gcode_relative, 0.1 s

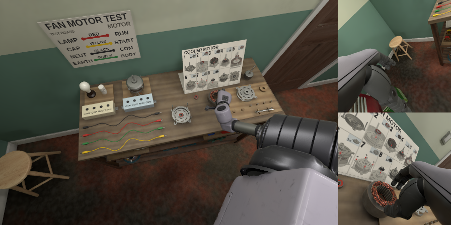R 201 -632 104, 10 -37 -92, 24 -89 38, 48, tips 15 15 124, 23 78 125, 5 78 125, -11 40 66, -27 37 59. L 265 414 198, 0 0 -100, -99 -14 0, 96, tips 15 12 123, 26 -105 124, 5 -106 125, -16 -106 122, -40 -102 103. Base. Head -57 65. Camera 193 -51 953, 23 -35 -91, -84 -54 0

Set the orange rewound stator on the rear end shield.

T1 G91 G1 X2.2 Y0.2 Z-5.3 A-0.3 B0.0 C-0.2 S48.0
